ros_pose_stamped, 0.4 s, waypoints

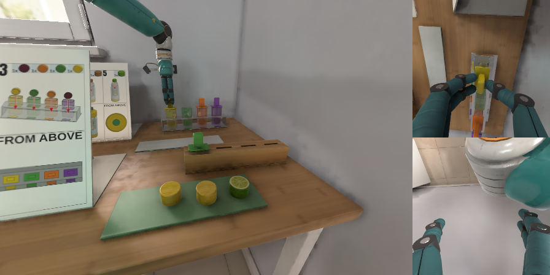R 132 -309 431, 20 -9 -97, 44 90 1, 126, tips 0 -75 146, 12 74 147, -12 74 147. L 405 632 125, -2 -6 -100, 43 90 -6, 14, tips 0 15 144, 12 -15 146, -12 -16 146. Base. Head 52 24. Camera 158 73 217, 57 72 -41, 78 -62 0
right_pose: {position: {x: 0.1321, y: -0.3094, z: 0.4305}, orientation: {x: 0.225, y: 0.968, z: -0.022, w: 0.111}}
right_gripper: {position: 0.1261}
right_thumb: {thumb_x: 0.0000, thumb_y: -0.0749, thumb_z: 0.1456}
right_index: {index_x: 0.0115, index_y: 0.0737, index_z: 0.1467}
right_middle: {middle_x: -0.0115, middle_y: 0.0737, middle_z: 0.1467}
left_pose: {position: {x: 0.4046, y: 0.6324, z: 0.1252}, orientation: {x: -0.223, y: -0.974, z: 0.032, w: 0.002}}
left_gripper: {position: 0.0137}
left_thumb: {thumb_x: 0.0000, thumb_y: 0.0152, thumb_z: 0.1441}
left_index: {index_x: 0.0115, index_y: -0.0153, index_z: 0.1459}
left_middle: {middle_x: -0.0115, middle_y: -0.0160, middle_z: 0.1458}
base: {forward: 0.0000, left: 0.0000, turn_left: 0.000}
head: {pan: 0.900, tilt: 0.418}

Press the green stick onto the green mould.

right_pose: {position: {x: 0.1318, y: -0.3097, z: 0.4305}, orientation: {x: 0.225, y: 0.968, z: -0.022, w: 0.111}}
right_index: {index_x: 0.0115, index_y: 0.0736, index_z: 0.1468}
right_middle: {middle_x: -0.0115, middle_y: 0.0736, middle_z: 0.1468}
left_pose: {position: {x: 0.3925, y: 0.5808, z: 0.1785}, orientation: {x: -0.230, y: -0.973, z: 0.029, w: 0.005}}
left_gripper: {position: 0.0329}
left_thumb: {thumb_x: 0.0000, thumb_y: 0.0252, thumb_z: 0.1451}
left_index: {index_x: 0.0115, index_y: -0.0244, index_z: 0.1470}
left_middle: {middle_x: -0.0115, middle_y: -0.0244, middle_z: 0.1468}
base: {forward: 0.0001, left: 0.0000, turn_left: 0.000}
